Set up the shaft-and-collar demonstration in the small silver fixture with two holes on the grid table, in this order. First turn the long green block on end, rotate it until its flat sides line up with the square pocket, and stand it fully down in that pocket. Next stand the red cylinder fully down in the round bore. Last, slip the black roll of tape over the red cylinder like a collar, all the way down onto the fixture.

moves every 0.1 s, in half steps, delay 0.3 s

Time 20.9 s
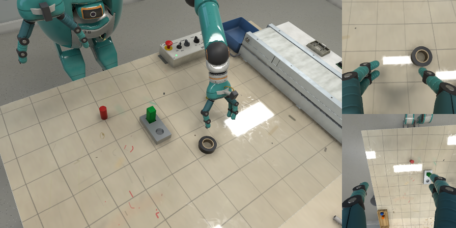C551 R435602380500600500583500556126t500425646i512574647m488574647e372577403 L555672388521589460412499452083t500551646i512450647m488450646e530612484

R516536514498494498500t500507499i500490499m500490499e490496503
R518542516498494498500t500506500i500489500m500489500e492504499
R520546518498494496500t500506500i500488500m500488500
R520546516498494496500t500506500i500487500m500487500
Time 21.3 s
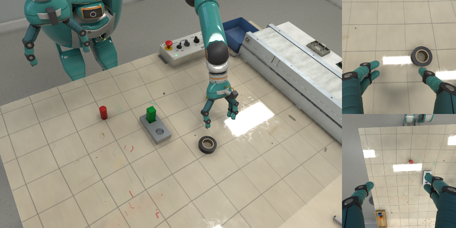C551 R437606382501600498582500557106t500437646i512561647m488561647e370576403 L556672388521589460412499452083t500551646i512450647m488450646e530612484

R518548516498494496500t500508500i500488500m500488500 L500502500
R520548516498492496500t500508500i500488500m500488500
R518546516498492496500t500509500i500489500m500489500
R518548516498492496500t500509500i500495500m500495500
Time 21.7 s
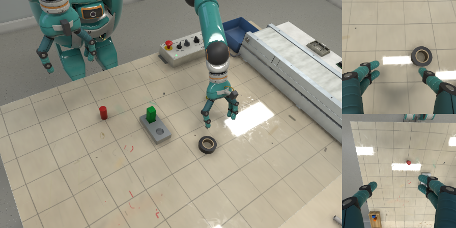C551 R441616385503600496579500561085t500445646i512547647m488547647e369578402 L555672388521589460412499452083t500551646i512450647m488450646e530612484

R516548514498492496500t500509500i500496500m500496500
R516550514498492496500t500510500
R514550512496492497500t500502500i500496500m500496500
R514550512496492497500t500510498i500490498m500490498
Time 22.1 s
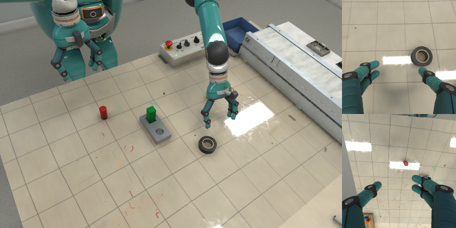C551 R445627389506600495576499566063t500455646i512535647m488535647e369582401 L556672388521589460412499452083t500551646i512450647m488450646e529612484

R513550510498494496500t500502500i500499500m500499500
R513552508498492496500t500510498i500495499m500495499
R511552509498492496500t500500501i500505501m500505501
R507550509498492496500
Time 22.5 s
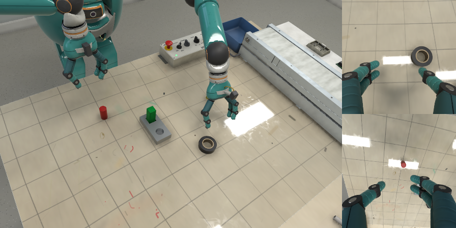C551 R448638392508599492571500570050t500463645i512530646m488530646e369586399 L556672388521589460412499452083t500551646i512450647m488450646e529612484

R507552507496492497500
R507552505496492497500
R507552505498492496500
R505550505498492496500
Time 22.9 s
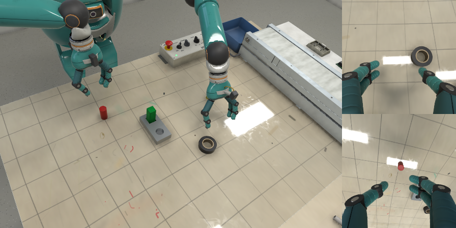C551 R451649394511599491567499574046t500468645i512531646m488531646e370591397 L556672388521589460412499452083t500551646i512450647m488450646e529612484

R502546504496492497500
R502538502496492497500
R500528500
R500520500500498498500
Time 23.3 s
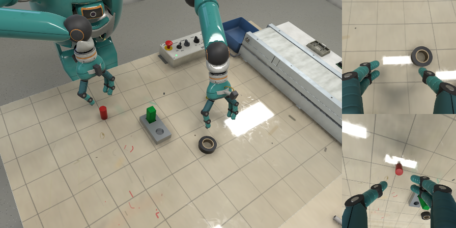C551 R452660395515598489563500578049t500467646i512532647m488532647e370596396 L556672388521589460412499452083t500551646i512450647m488450646e529612484

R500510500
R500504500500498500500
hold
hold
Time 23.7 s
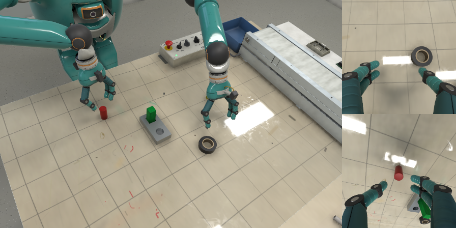C551 R453667395517598488559500580049t500467646i512532647m488532647e369599396 L556672388521589460412499452083t500551646i512450647m488450646e529612484

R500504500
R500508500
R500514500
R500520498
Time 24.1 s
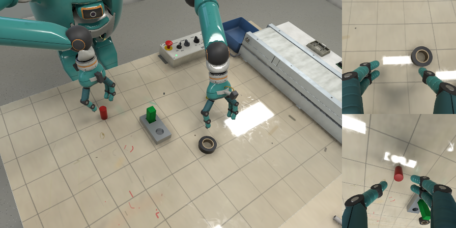C551 R453667395517598488559500581049t500467646i512532647m488532647e369599395 L556672388521589460412499452083t500551646i512450647m488450646e529612484

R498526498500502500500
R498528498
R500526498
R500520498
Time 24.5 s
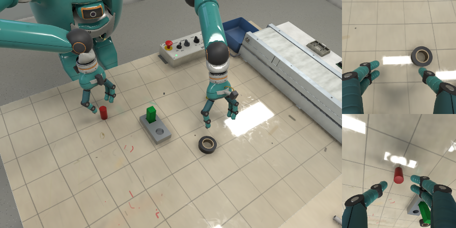C551 R453670395517598488559500581049t500467646i512532647m488532647e369601395 L556672388521589460412499452083t500551646i512450647m488450646e529612484

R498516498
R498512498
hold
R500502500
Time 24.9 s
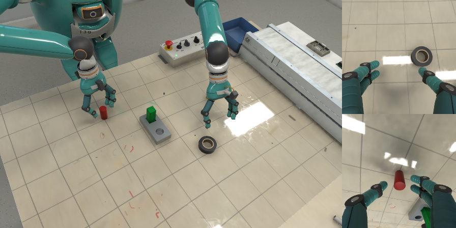C551 R452676394517598488559500580049t500467646i512532647m488532647e370603395 L556672388521589460412499452083t500551646i512450647m488450646e529612484

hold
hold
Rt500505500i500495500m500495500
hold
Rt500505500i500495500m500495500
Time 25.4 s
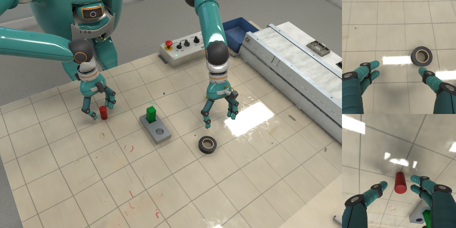C551 R452678394517598488560500580049t500467646i512532647m488532647e370604395 L556672388521589460412499452083t500551646i512450647m488450646e529612484

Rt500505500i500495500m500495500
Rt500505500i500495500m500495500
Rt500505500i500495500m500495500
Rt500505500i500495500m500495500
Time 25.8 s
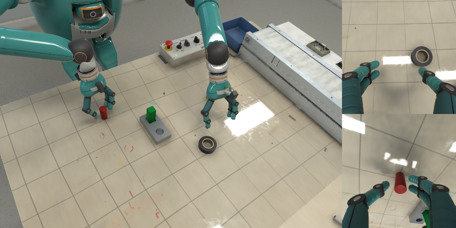C551 R452678394517598488559500580039t500471646i512528647m488528647e370604395 L556672388521589460412499452083t500551646i512450647m488450646e529612484

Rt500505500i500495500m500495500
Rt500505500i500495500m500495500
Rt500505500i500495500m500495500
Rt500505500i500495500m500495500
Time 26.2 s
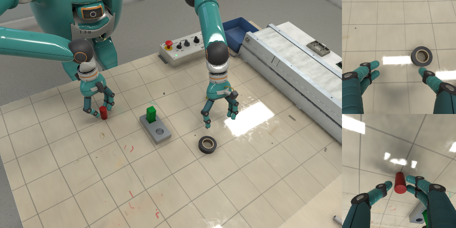C551 R452678394517598488559500580027t500478646i512522647m488522647e370604395 L556672388521589460412499452083t500551646i512450647m488450646e529612484

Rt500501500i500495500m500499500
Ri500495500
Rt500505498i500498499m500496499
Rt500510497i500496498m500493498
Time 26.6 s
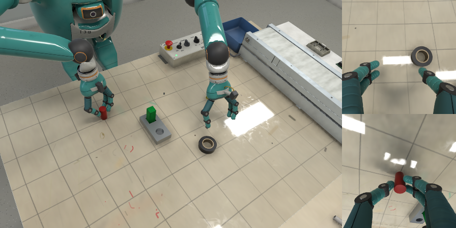C551 R452678394517598488559500580018t500482646i512517647m488518647e370604395 L556672388521589460412499452083t500551646i512450647m488450646e529612484

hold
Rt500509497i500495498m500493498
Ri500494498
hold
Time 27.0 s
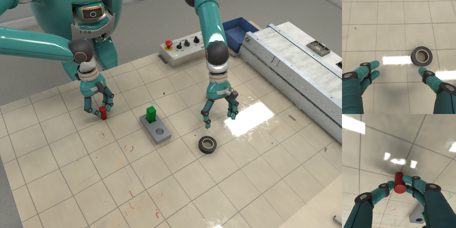C551 R452678394517598488560500580017t500483646i512516647m488518647e370604395 L556672388521589460412499452083t500551646i512450647m488450646e529612484

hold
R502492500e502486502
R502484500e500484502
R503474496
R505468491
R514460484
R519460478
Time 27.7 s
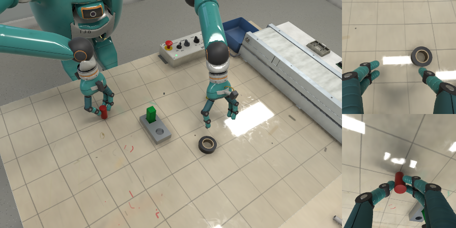C551 R452676394517598488559500580016t500483646i512516647m488518647e370602395 L556672388521589460412499452083t500551646i512450647m488450646e529612484

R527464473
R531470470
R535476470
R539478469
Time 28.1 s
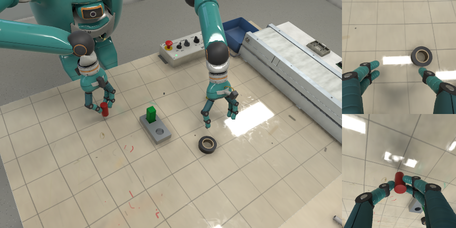C551 R455668391517598488560500580016t500483646i512516647m488518647e371600395 L556672388521589460412499452083t500551646i512450647m488450646e529612484

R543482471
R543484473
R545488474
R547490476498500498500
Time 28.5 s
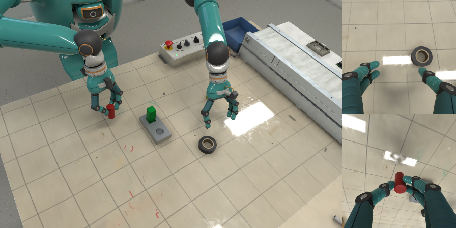C551 R463662384517598488560500580016t500483646i512516647m488518647e378599396 L556672388521589460412500452083t500551646i512450647m488450646e529612484

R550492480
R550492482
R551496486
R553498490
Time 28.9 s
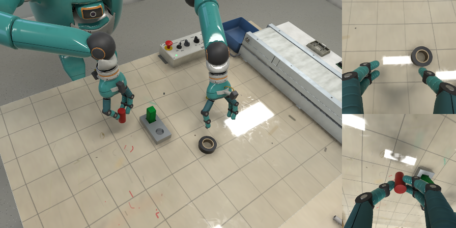C551 R472659379517598488559500580016t500483646i512516647m488518647e389600397 L556672388521589460412500452083t500551646i512450647m488450646e529612484

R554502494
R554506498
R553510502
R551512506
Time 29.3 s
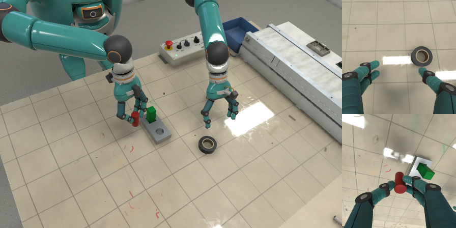C551 R484658375517598488559500580016t500483646i512516647m488518647e401601400 L556672388521589460412500452083t500551646i512450647m488450646e529612484

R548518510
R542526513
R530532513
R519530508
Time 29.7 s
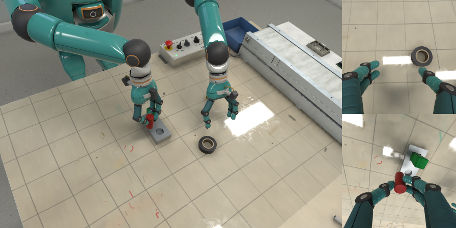C551 R495660375517598488559500580016t500483646i512516647m488518647e414604406 L556672388521589460412500452083t500551646i512450647m488450646e529612484

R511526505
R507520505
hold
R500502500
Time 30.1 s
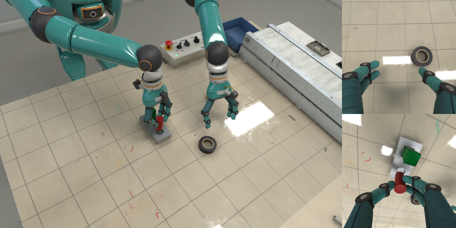C551 R502666378517598487559500580016t500483646i512516647m488518647e422608410 L556672388521589460412499452083t500551646i512450647m488450646e529612484

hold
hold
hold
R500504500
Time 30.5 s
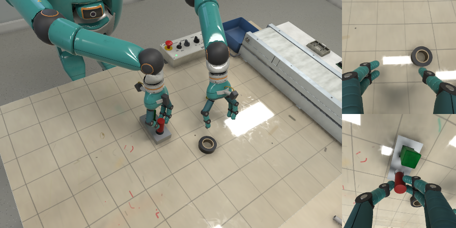C551 R503669379517598487559500580016t500483646i512516647m488518647e423609411 L556672388521589460412499452083t500551646i512450647m488450646e529612484

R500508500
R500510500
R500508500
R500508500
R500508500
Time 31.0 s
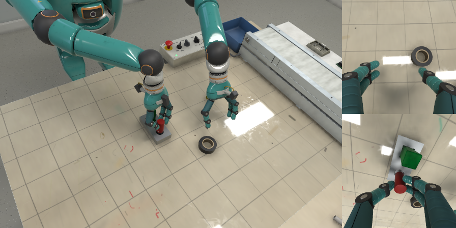C551 R503670378517598487559500580016t500483646i512516647m488518647e423609411 L556672388521589460412499452083t500551646i512450647m488450646e529612484

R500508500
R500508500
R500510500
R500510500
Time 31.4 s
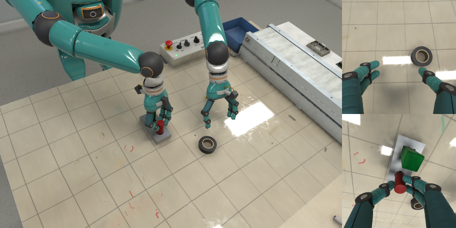C551 R503672378517598487559500580016t500483646i512516647m488518647e423610411 L556672388521589460412499452083t500551646i512450647m488450646e529612484

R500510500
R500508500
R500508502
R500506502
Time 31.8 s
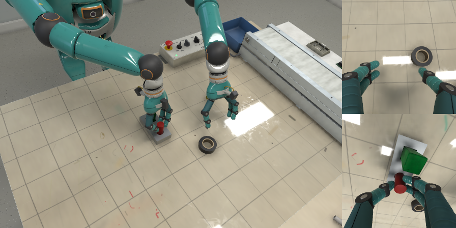C551 R503674378517598487559500580016t500483646i512516647m488518647e423612410 L556672388521589460412499452083t500551646i512450647m488450646e529612484

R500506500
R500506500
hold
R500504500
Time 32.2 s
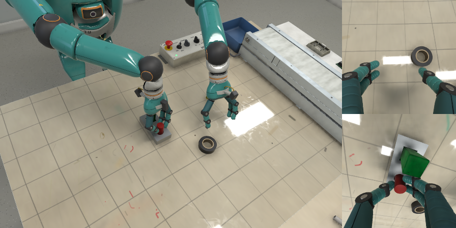C551 R503675379517598487559500580016t500483646i512516647m488518647e423612410 L556672388521589460412499452083t500551646i512450647m488450646e529612484

R500504500
R500506500
Rt500509497i500494498m500491497
R500500500t500510496i500493497m500490496
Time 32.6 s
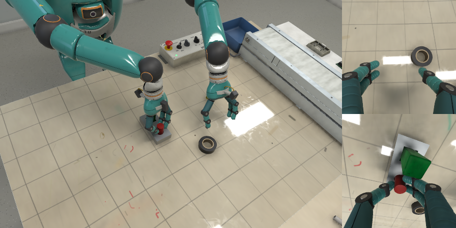C551 R503676378517598487559500580016t500483646i512516647m488518647e423613410 L556672388521589460412499452083t500551646i512450647m488450646e529612484

hold
hold
Ri500493498
hold
hold
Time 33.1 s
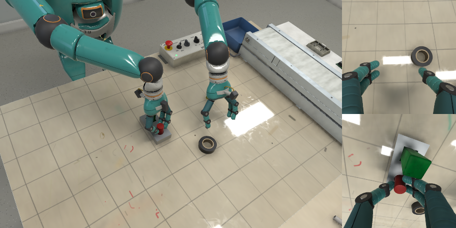C551 R503676378517598487559500580016t500483646i512515646m488517647e423613411 L556673388521589460412499452083t500551646i512450647m488450646e529612484

Rt500507497i500495498m500494498
Rt500502500i500499500m500498500
Rt500499500i500501500m500501500
Rt500498500i500503500m500502500
Rt500497500i500504500m500503500
Rt500494500i500506500m500505500
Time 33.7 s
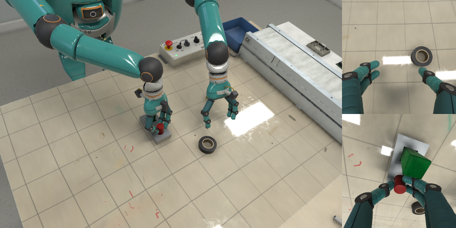C551 R503676379517598487559500580017t500482646i512516646m488518647e423613411 L556672388521589460412499452083t500551646i512450647m488450646e529612484

Rt500488500i500512500m500512500
Rm500509499
hold
Rm500502500
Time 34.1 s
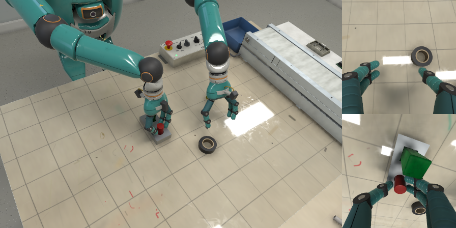C551 R503676378517598487559500580027t500478646i512521646m488522647e423613411 L556672388521589460412499452083t500551646i512450647m488450646e529612484

hold
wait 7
R500496500
R498488500
R498476500
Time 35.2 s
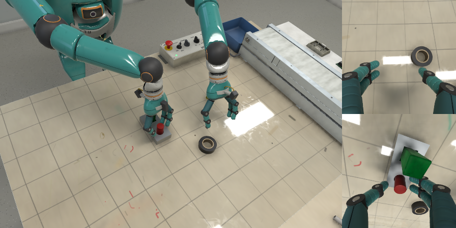C551 R503676378517598487559500580044t500469646i512530646m488530647e423613411 L556672388521589460412499452083t500551646i512450647m488450646e529612484

R498462500
R498450498
R494438497
R486434498
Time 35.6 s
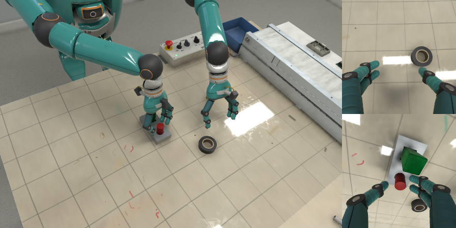C551 R503673379517598487559500580044t500469646i512530646m488530647e422611410 L556672388521589460412499452083t500551646i512450647m488450646e529612484

R475434497
R465438496
R455444497
R445454499
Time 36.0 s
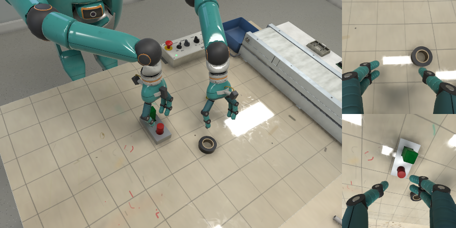C551 R500659378517598487559500580044t500469646i512530646m488530647e420605409 L556672388521589460412499452083t500551646i512450647m488450646e529612484

R437464499
R434472500
R432478502
R430484504
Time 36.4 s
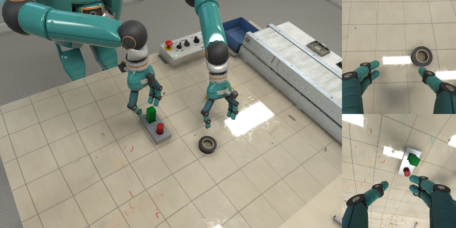C551 R490648378518598487559500580044t500469646i512530646m488530647e409597404 L556672388521589460412499452083t500551646i512450647m488450646e529612484

R426486505
R426488505
R426492507
R428496507
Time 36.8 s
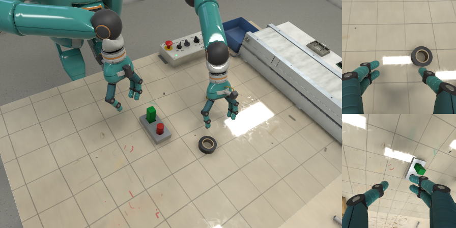C551 R475643378518598487559500580044t500469646i512530646m488530647e393594399 L556672388521589460412499452083t500551646i512450647m488450646e529612484

R428496505
R432496504
R440496505
R450498506
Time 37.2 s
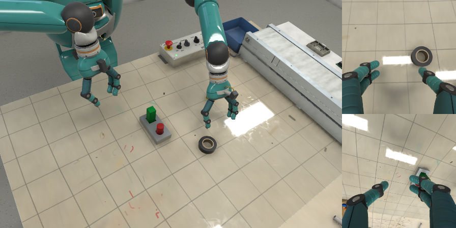C551 R458641379518598487559500580044t500469646i512530646m488530647e377592397 L556672388521589460412499452083t500551646i512450647m488450646e529612484

R464500504
R476500501
hold
R498500500
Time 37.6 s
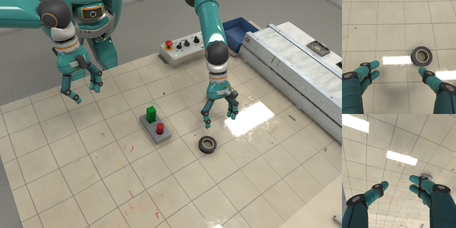C551 R446641381518598487559500580044t500469646i512530646m488530647e363592398 L556672388521589460412499452083t500551646i512450647m488450646e530612484

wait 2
R500498500 L500498500
hold
R500498500e502500502 L500496500e504504502
R500498500e502508500 Le508508503
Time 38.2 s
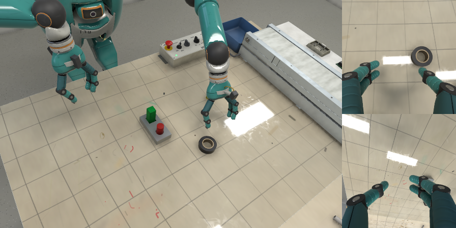C551 R444641381517598487559500580044t500469646i512530646m488530647e360592398 L556672388521589460412499452083t500551646i512450647m488450646e529612484

Re504518498 Le510510503
Re504522498 Le510510503
Re504526498 Le510516503
Re506526497 Le508518503
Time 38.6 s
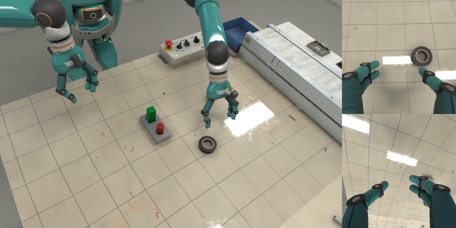C551 R444641381517598487559500580044t500469646i512530646m488530647e361592398 L556672388521589460412499452083t500551646i512450647m488450646e530613484

Re506528497 Le508518503
Re508530497 Le508518501
Re508530497 Le506520501
Re510526497 Le506520501
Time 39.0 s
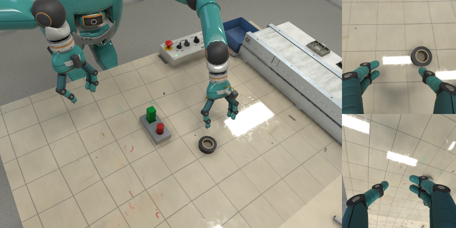C551 R444641381517598487559500580044t500469646i512530646m488530647e361598398 L556672388521589460412499452083t500551646i512450647m488450646e533616485

Re510524497 L500500500e504518500
Re508522499 Le504518500
R500502500e508524499 Le504518500
R500502500e508522497 L500502500e504516500
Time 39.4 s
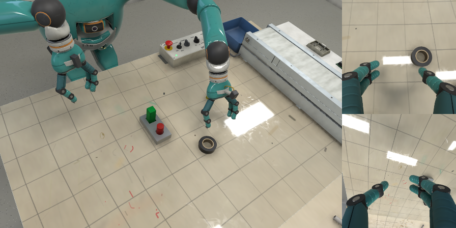C551 R444640381517598487559500580044t500469646i512530646m488530647e363604397 L556672388521589460412500452083t500551646i512450647m488450646e534620485

Re506514497 Le502510500
R500502500e504508500 Le500506500
R500504500e504506500 L500504500
hold
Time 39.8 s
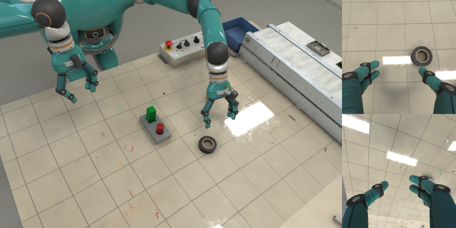C551 R444640381517598487559500580044t500469646i512530646m488530647e364609397 L556672388521589460412499452083t500551646i512450647m488450646e535624485

hold
hold
L500502500
hold
